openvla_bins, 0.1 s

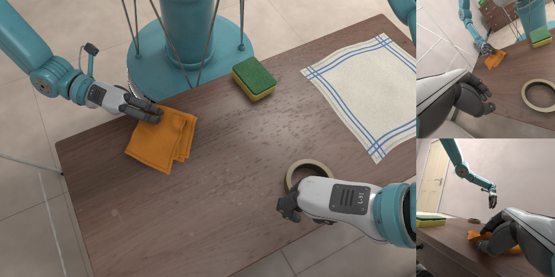R -116 -58 676, 79 27 55, 46 32 -83, 14, tips 15 34 124, 21 62 125, 4 64 125. L 149 111 463, 0 46 89, 94 31 -16, 15, tips 15 -32 124, 21 -62 125, 4 -62 125. Camera 1099, 0 -46 -89

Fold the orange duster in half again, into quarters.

127 126 129 128 128 128 115 128 128 128 128 129 128 128 131 129 127 128 129 128 128 128 18 128 127 128 128 129 128 128 129 128
